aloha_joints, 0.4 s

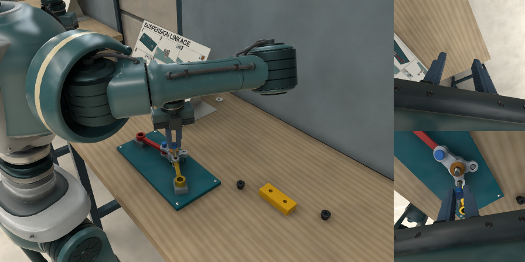R joints 92 41 -116 127 -105 69 35, 326 -143 111, 0 0 -100, 79 -61 0, 14. L joints 82 79 -70 129 97 -101 86, 329 313 278, 0 0 -100, -57 82 0, 46. Torso joints 506. Base. Camera -222 -638 687, 65 49 -59, 60 -80 -1
[1.438, 1.376, -1.219, 2.259, 1.693, -1.759, 1.492, 0.42, 1.604, 0.723, -2.032, 2.211, -1.827, 1.209, 0.618, 0.13, 0.506, 0.000, 0.000, 0.000]

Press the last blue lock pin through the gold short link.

[1.438, 1.376, -1.220, 2.259, 1.693, -1.758, 1.492, 0.42, 1.586, 0.731, -2.039, 2.203, -1.850, 1.188, 0.611, 0.00, 0.506, 0.000, 0.000, 0.000]
